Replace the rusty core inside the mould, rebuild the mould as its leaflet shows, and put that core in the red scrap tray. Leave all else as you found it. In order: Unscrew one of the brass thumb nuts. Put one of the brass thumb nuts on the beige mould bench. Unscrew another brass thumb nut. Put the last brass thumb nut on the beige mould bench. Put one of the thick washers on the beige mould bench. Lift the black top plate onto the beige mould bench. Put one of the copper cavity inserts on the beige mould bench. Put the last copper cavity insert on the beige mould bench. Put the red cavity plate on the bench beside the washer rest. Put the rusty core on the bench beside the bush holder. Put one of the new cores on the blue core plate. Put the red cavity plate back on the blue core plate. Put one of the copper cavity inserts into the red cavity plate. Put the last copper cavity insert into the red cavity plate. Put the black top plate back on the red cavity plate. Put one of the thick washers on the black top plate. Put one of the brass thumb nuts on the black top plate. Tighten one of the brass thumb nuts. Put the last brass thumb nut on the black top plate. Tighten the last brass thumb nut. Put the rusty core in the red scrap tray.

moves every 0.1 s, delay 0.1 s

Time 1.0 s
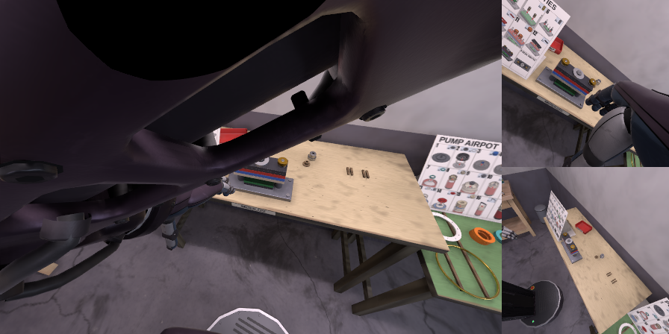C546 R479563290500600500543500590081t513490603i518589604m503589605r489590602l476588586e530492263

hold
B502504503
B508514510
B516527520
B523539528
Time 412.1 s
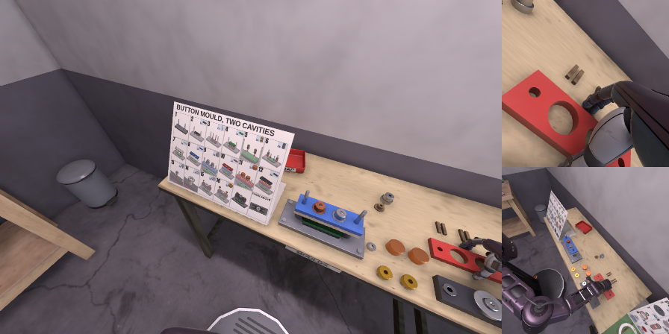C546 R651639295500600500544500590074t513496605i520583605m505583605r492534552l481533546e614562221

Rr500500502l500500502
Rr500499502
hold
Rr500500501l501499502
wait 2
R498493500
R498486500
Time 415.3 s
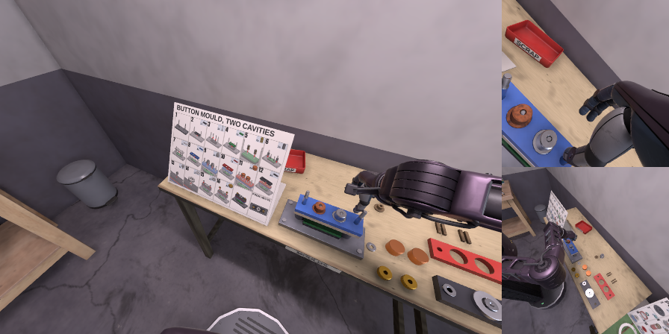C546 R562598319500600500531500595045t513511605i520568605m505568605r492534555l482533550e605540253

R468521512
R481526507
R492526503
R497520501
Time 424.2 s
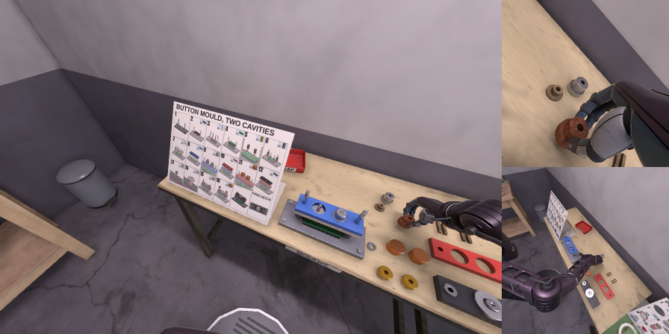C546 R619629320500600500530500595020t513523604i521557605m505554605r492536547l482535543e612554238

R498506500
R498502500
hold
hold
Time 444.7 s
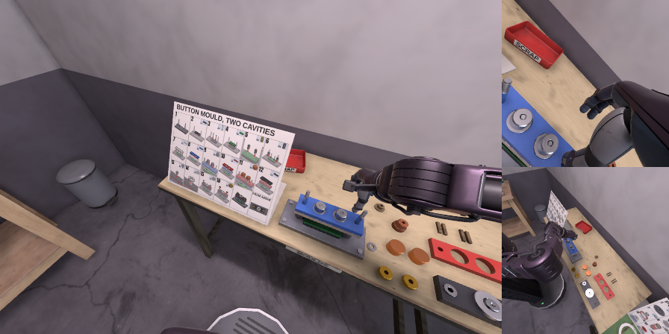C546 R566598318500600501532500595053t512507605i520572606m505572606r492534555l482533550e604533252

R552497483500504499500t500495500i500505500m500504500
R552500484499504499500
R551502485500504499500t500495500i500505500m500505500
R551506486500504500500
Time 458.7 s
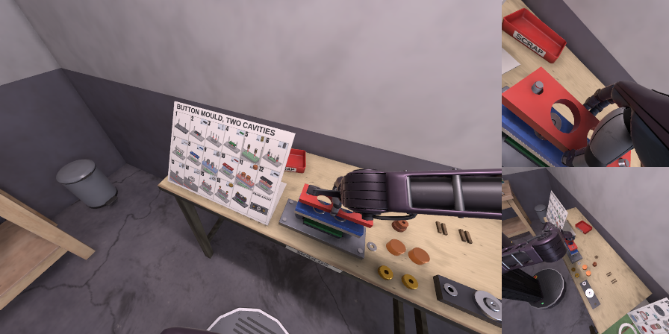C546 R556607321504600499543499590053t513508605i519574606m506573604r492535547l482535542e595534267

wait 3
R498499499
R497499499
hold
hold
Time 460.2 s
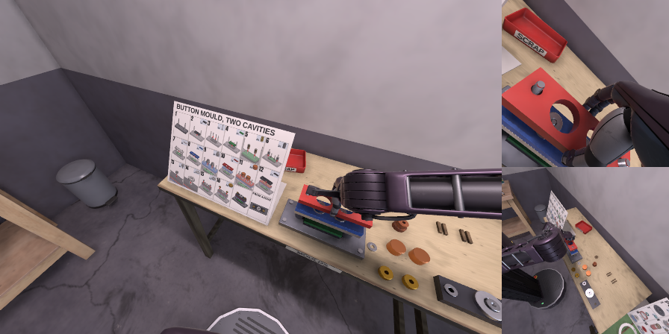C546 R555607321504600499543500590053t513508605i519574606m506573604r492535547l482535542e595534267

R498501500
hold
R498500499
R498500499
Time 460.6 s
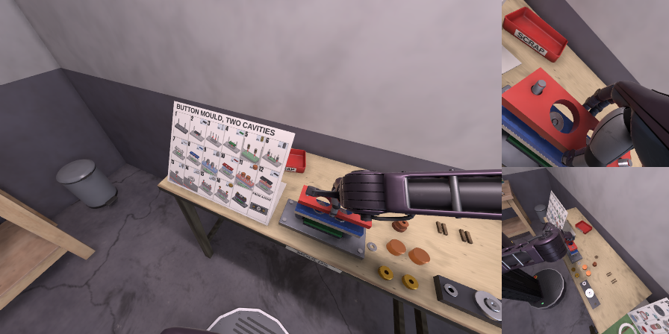C546 R555608321504600499543500590053t513508605i519574606m506573604r492535547l482535542e595534267

R498501499
R498502500
R499503500
R499503500
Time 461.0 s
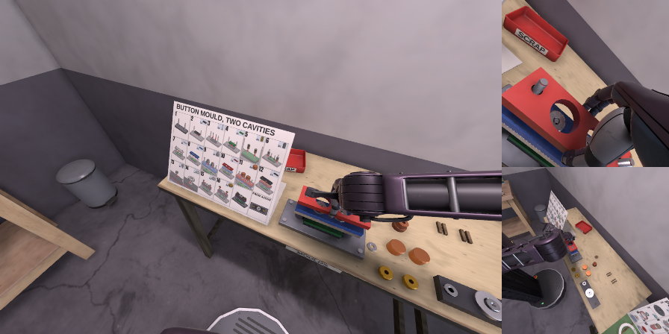C546 R555609321504600499543500590053t513508605i519574606m506573605r492535547l482535542e595535267

R499503500
R498503500
R498504500
R499504500
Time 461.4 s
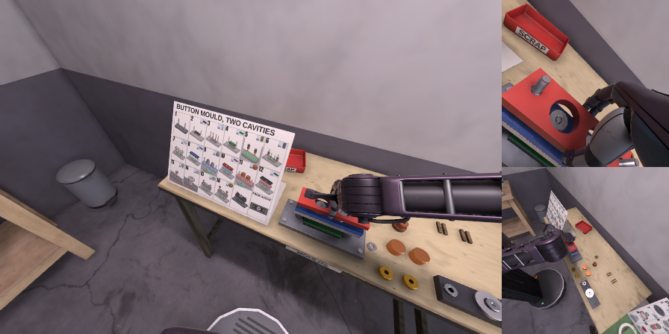C546 R555610321504600499543500590053t513508605i519574606m506573604r492535547l482535542e595536268

R499504499
R499503499
R499504499
R499504500
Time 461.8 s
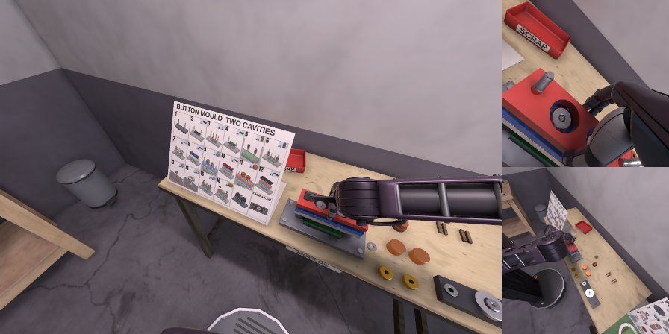C546 R555612321504600499543500590053t513508605i519574606m506573605r492535547l482535542e595538269

R498503499
R498502499
R499502499
hold
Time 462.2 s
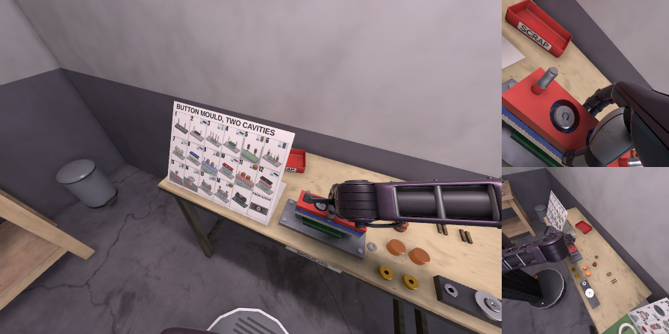C546 R555614321504600499543500590053t513508605i519574606m506573605r492535547l482535542e595539269

R499501499
R498501499
R498501500
R498502500
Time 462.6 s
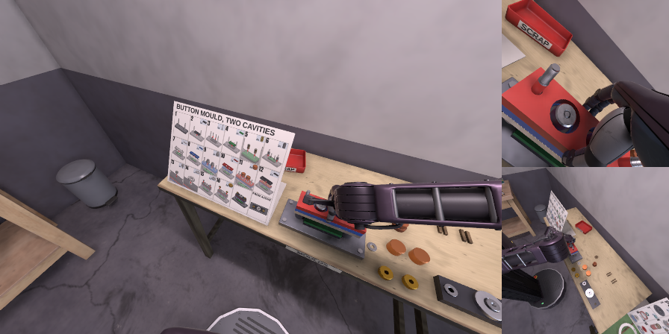C546 R555615321504600499543499590053t513508605i519574606m506573604r492535547l482535542e595540269

R499503500
R499503499
R499499500
hold
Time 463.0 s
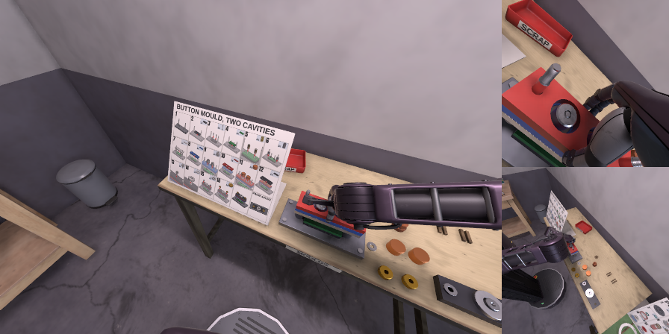C546 R555615321504600499543499590053t512508605i519574606m506573604r492535547l482535542e595540270

R499499500
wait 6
R499500499t501511499i500496500m500493499
Rt499500500i500499500m500499500
Rt500498500i500502500m500502500
Rt500496500i500504500m500504500
Ri500504500
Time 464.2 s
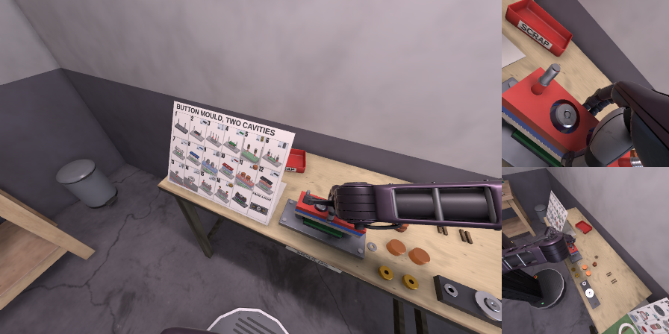C546 R555615321504600499543499590057t512506605i519576606m506575604r492535547l482535542e595540269

Rt500497500i500502500
Rt500491500i500506500m500506501r500499503l500500502
Rt500492500i500504500m500505501l501498503
Rr500499506l500498505
Rl500499503
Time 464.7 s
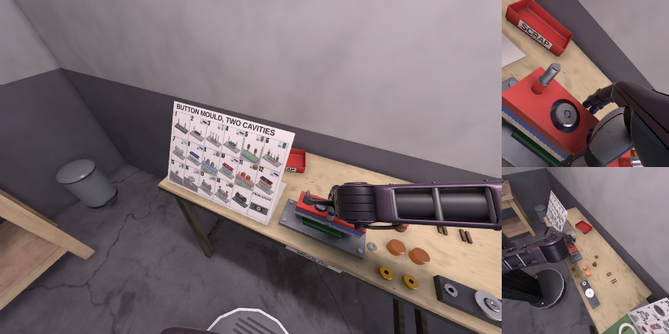C546 R555615321504600499543500590073t512497605i519583606m506582605r492534549l482534544e595540269

Rr500500502
Rr500500503l500500503
hold
hold
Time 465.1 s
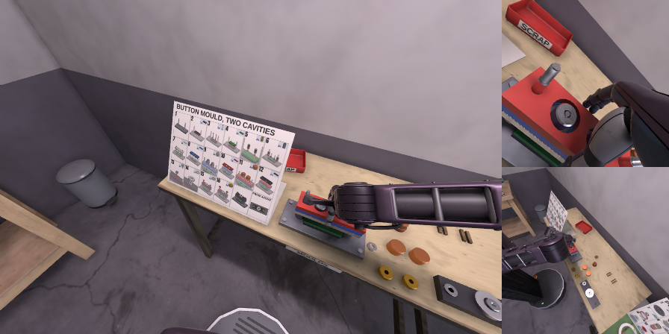C546 R555615321504600499543500590074t512495605i519582606m506582605r492534554l482533549e595540269

R498494500
R498488500
R498480500
R499473499
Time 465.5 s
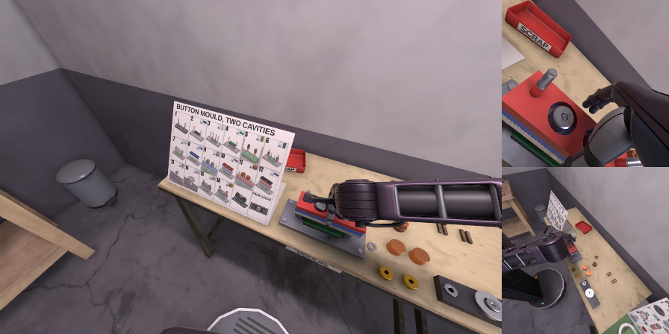C546 R555612321504600499543500590074t512495605i519582606m506582605r492534556l482533550e595538269

R505466497500499501500
R512464495500497501500
R524470492501496502500
R532479489501495502500
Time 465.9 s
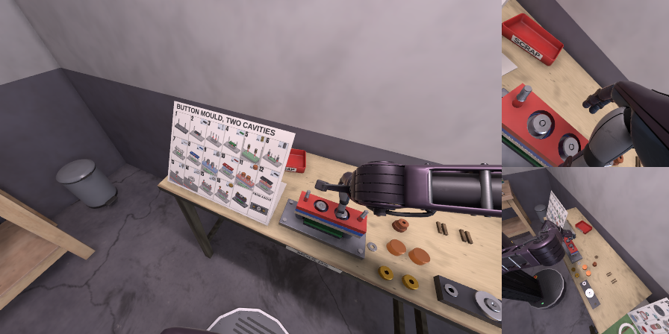C546 R558600320503600499541500591075t512495605i519582606m506582605r492534556l482533550e597531263

R534489487500496502500
R530494488500496501500e517502463
R522497491
R516498493500498500500
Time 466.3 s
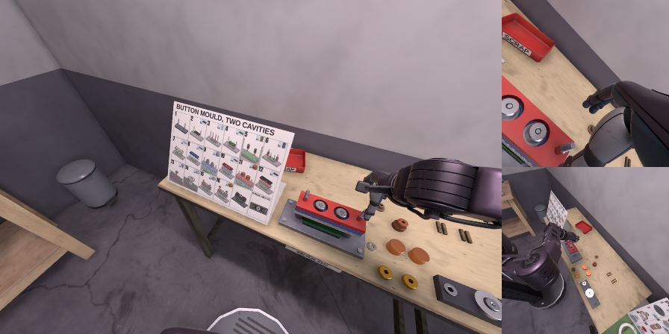C546 R570596315500600500536500593075t512495605i519582606m506582605r492534556l482533550e605531247

R508499496
hold
hold
R499500500
R499500500
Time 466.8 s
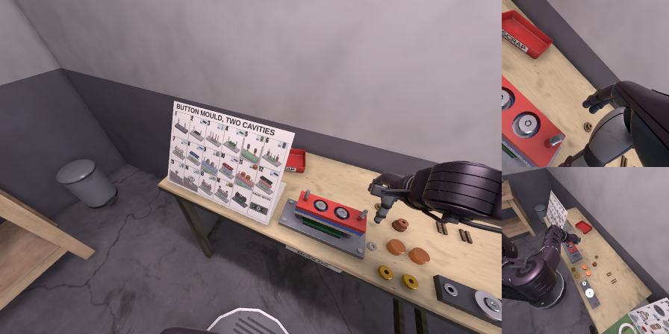C546 R574596314500600500535500594075t512495605i519582606m506582605r492534556l482533550e607532242

hold
hold
R499500500
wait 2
Ri500501500m499499500
Rt500499500i498502500m499488498
Rt500497499i496504499m498466486
Rt500495499i494505498m499461470
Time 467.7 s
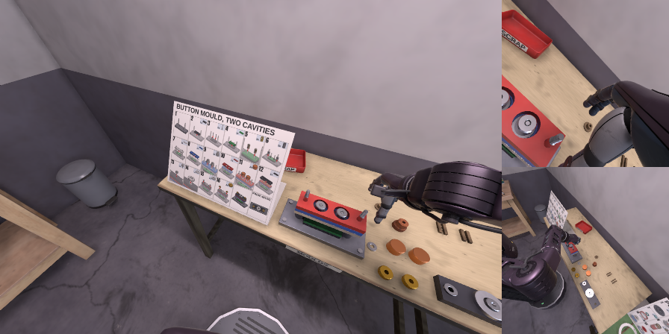C546 R574596314500600500535500594072t512495604i518584606m505574604r492534556l482533550e607532242

Rt500495499m501471462
hold
hold
Rm500499496
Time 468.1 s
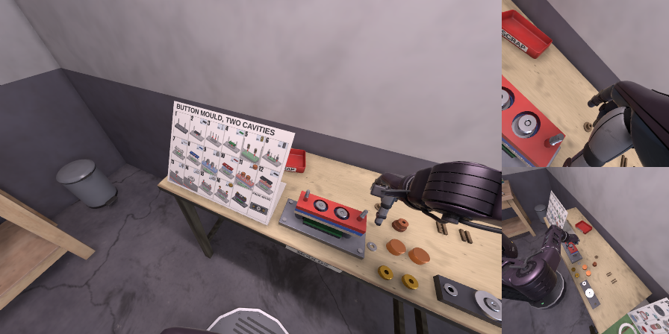C546 R574596314500600500535500594061t512490603i513589604m505537565r492534556l482533550e607532242

Rm500500498
Rt500502501i499499501
R502500499t501501500
R507500497500499500500t500503501i500497501
R515501494500498500500
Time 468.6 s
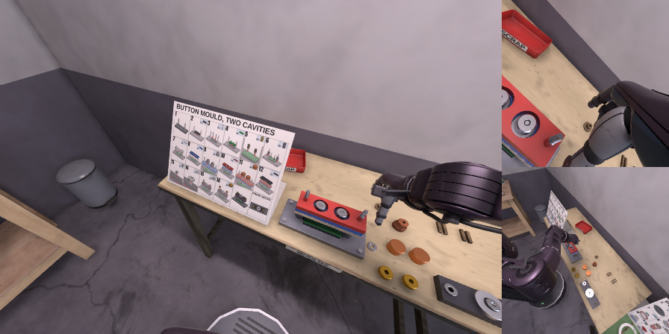C546 R575596314500600500535500594059t513490603i512588604m505537562r492534556l482533550e607532241

R521502491501497500500i500498501
R527505488501496500500t500504501i500496501
R533508486500495500500i500493502e512524463
R540511484500494500500t500509502i500488502m500500498r500500498l500500499
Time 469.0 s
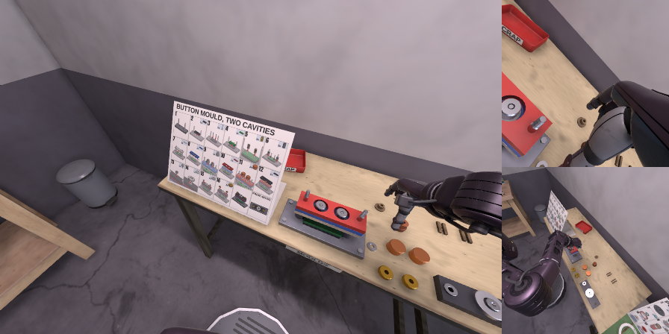C546 R583597310500600501530499595053t513495605i513583606m505537562r492534556l482533550e610535233

R546515483500494500500t500504499i500496499m500499500r499500500l501500500
R547520483500494499500t500508499i500494499m500500501e505526463
R546525484500493499500i500502499m500500501r500500501l500500501
R543531485500493500500t500505500i500495500m500500499r500500499l500500499
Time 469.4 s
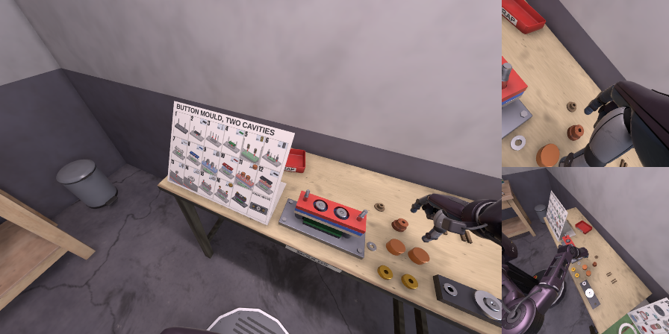C546 R601604304500600500523500597039t513503605i513574606m505536562r491534555l482533550e613546218

R539536486500494500500t500502500i500498500m501500500r501500500l500499500
R530539488t500507500i500492500m500500499r500500499l500500499
R519540491500498499500t500498500i500501500m500500501r500500501l500500501
R510539495t500508499i500492499m500500499r500500499l500501500
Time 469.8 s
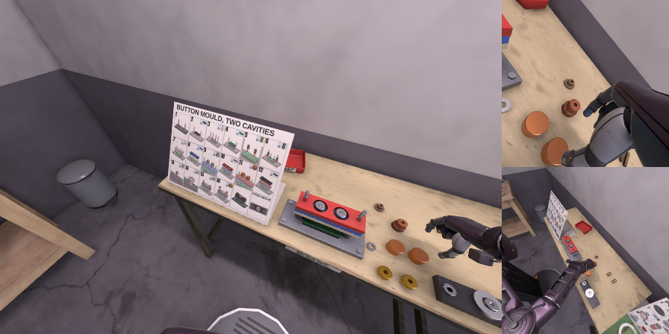C546 R614618299499600500516500599032t513509605i513569606m505536562r492534555l482533549e614553212

R504535497t500498500i500503500m500500501r500500501l500500501
R501528499i500503500
R500521500i500505500
R500512500
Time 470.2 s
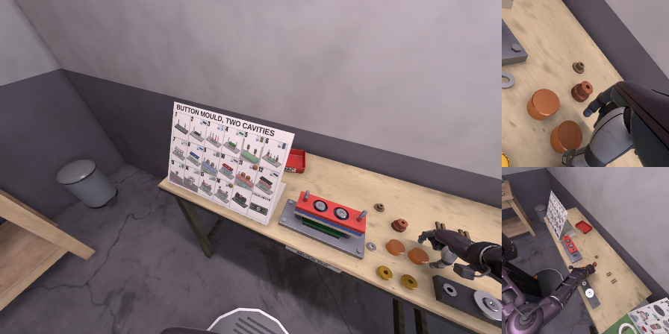C546 R617631298500600500515500599034t513508605i513571606m505536563r492534556l482533550e614556214

R499505500
hold
hold
hold
R499501501t500503500i500497500m500500499r500500499l500500499
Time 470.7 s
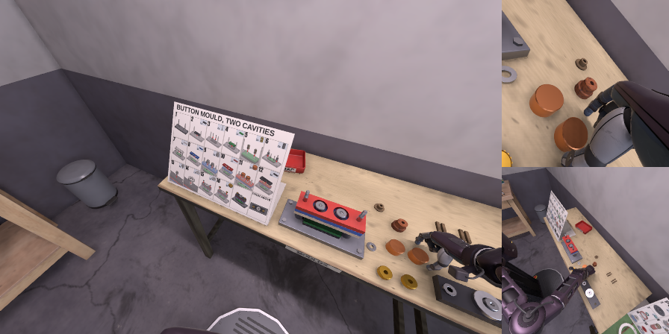C546 R617633298500600500515500599035t513507605i513572606m505536563r492534556l482533550e614557215

R500503501t500508500i500492500m500500498r500500498l501500498
R500504501t500502500i500498500m500500499r500501500l501500500
R500504501t500503500i500497500
R499504501t500500499i501500500r500500501
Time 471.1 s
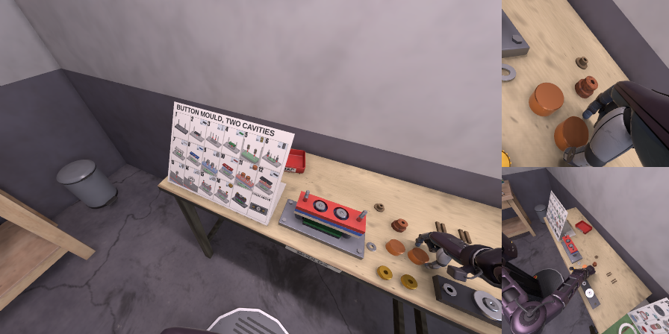C546 R617635298500600500515500599028t513511605i512568606m505536561r492534555l483533550e614557216

R499504501t500498500i500501500m500500501
R499503501t500496500i500504500
hold
hold
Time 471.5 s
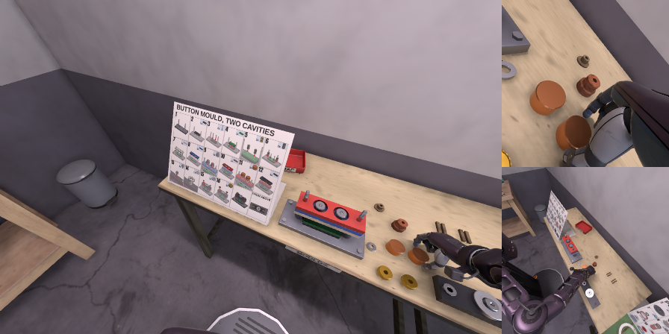C546 R617636298500600500515500599031t513509605i513569606m505536562r492534556l483533550e614558217

Rt500505500i500496500
Rt500505500
Rt500505500i500496500
Rt500504500i500495500
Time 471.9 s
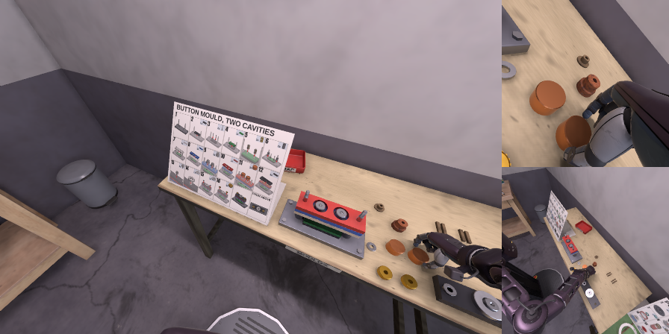C546 R617636298500600500515500599027t513512605i513567606m505536562r492534556l483533550e614558217

Rt500499500i500495500
Ri500494500
Rt500503499i500496499
Rt501511498i501491498m500500498r500500498l500500499
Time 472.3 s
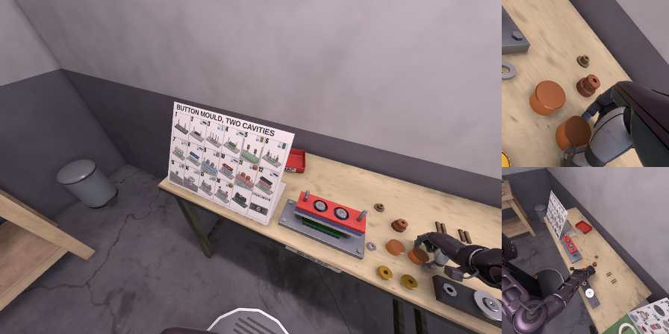C546 R617636298500600500515500599025t513512605i513562606m505536562r492534556l483533550e614558217

Rt501517497i502487497m500500497l500500498
Ri502486497r500500497
Rt501516497i502485496m500500497l501500498
Rr500500498l501500498
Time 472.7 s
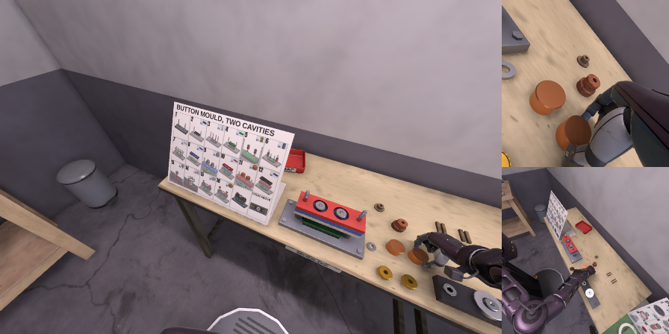C546 R617636298500600500515500599022t513515604i513561605m505536559r492534553l482533548e614558217

Rm500500497r500500498l500500498
Rr500500498l500500498
hold
Ri501485497m500500498r500500498l500500498
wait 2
R499495500m500501498r500501499l500501499
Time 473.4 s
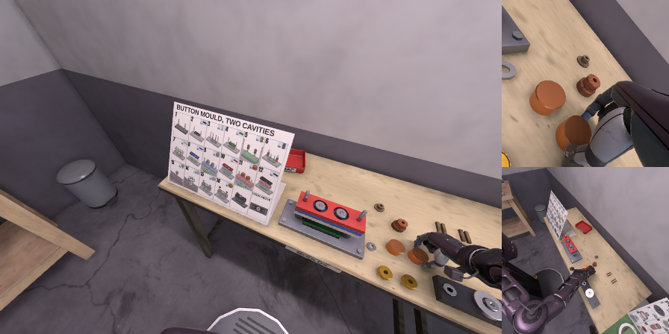C546 R617636298500600500515500599022t513515604i513561605m505537555r492534549l482533544e614558217

R499490500
R499483500
R499479499r499501499l500501499
R498472500
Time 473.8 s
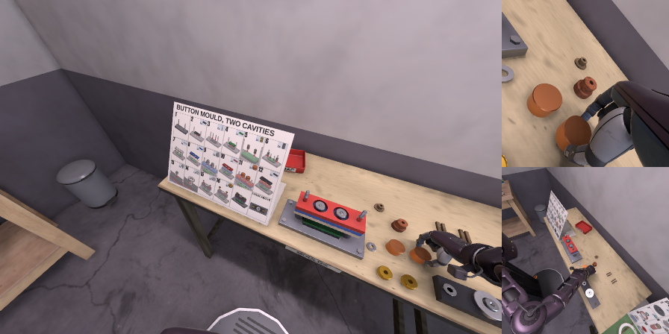C546 R617633298500600500515500599022t513515604i513561605m505538553r492534548l482534544e614557216

R496468501
R490463503
R485460504
R478458507
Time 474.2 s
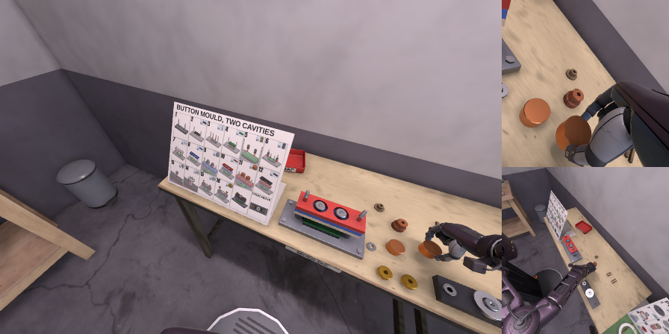C546 R616622299500600500515500599022t513515604i513561605m505538553r491535548l482535543e614555212

R473460510
R467463513
R463467514
R458472516
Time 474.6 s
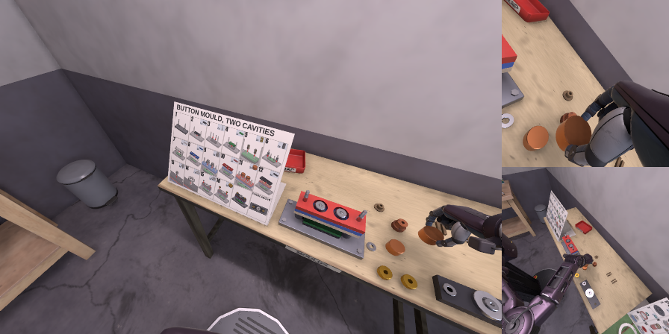C546 R607607302500600500515500599022t513515604i513561605m505538553r491535547l482535543e614551213

R455478517
R452484518
R453489518e496485535
R452493517
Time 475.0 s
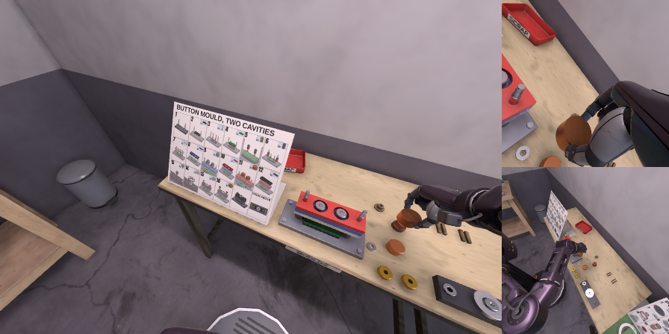C546 R591598309500600500515500599022t513515604i513561605m505538553r491535547l482535543e614546223

R452495516
R451497516
R451499517
R453501518e483490545
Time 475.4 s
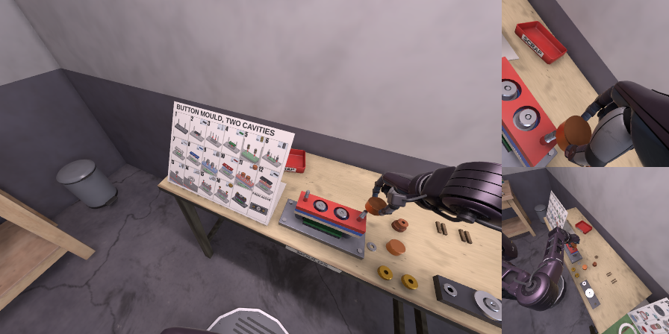C546 R573596315500600500515500599022t513515604i513561605m505538553r491535547l482535543e611541238

R456504518e479488543
R461507516
R467510513
R476513509
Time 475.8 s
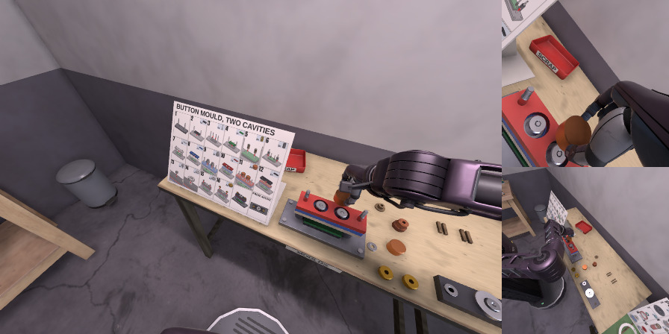C546 R557597322500600500515500599022t513515604i513561605m505538553r491535547l482535543e603537255

R484516505t502516497r500501499
R491515502
R495512501
R497507500
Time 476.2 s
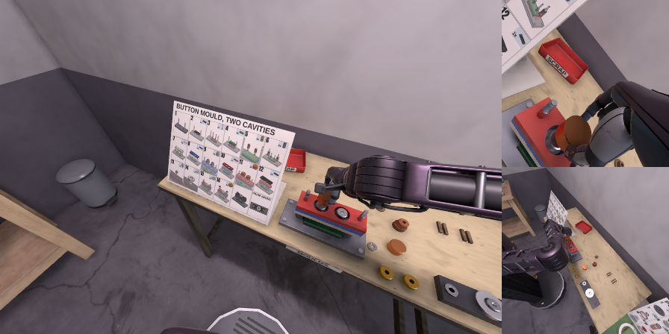C546 R550602324500600500515500599022t513515604i513561605m505538553r491536547l482535543e600540263

hold
hold
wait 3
R498500500
R498501500
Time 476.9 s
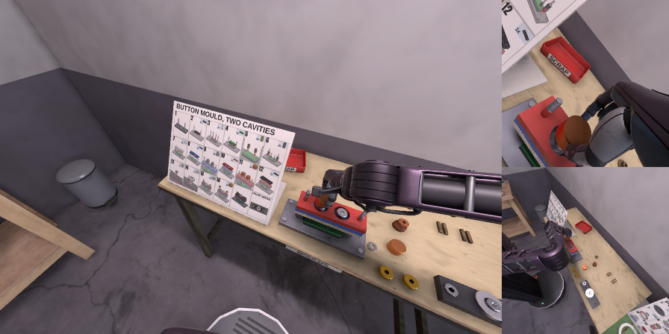C546 R549604325500600500515500599022t513515604i513561605m505538553r491536547l482535543e599541264

R498502500
R499502500
R499502500
R499502500
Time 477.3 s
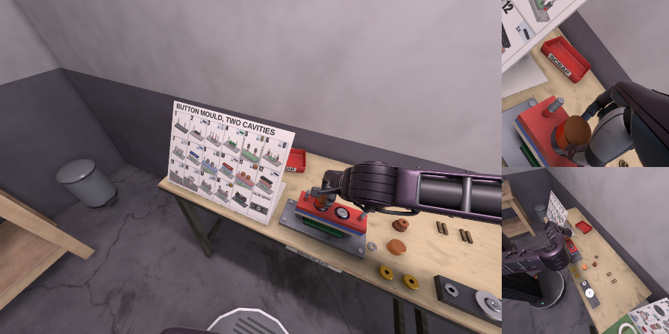C546 R549605325500600500515500599022t513515604i513561605m505538553r491536547l482535543e599542264

R498502500
R498502500
R498502500
R499502499
